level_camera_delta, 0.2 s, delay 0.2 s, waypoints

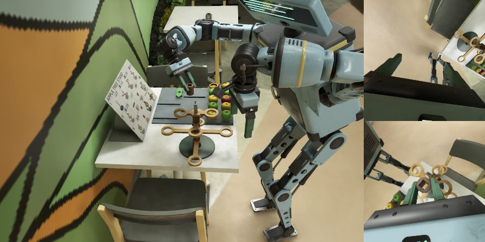R -2 693 1131, 45 74 -50, -75 0 -66, 33. L 150 572 718, 0 100 0, -20 0 98, 110. Base. Camera 1749, -3 61 79, 100 5 0

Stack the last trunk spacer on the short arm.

R510502481500500500468 L500500500500500500500 B500500500
